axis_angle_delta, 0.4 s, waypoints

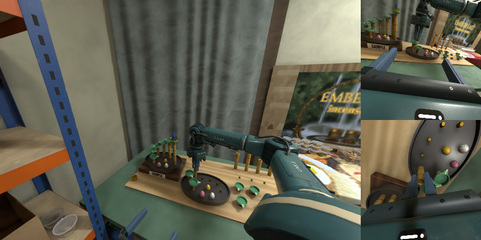R 465 -439 101, 0 0 -100, -95 33 0, 17. L 344 -156 111, 33 -94 7, -94 -34 0, 110. Base. Head -38 18. Camera 103 -57 529, 75 -58 -31, -61 -79 0

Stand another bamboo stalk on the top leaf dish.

right position: 0.0 0.0 -0.4; gripper: 1.4
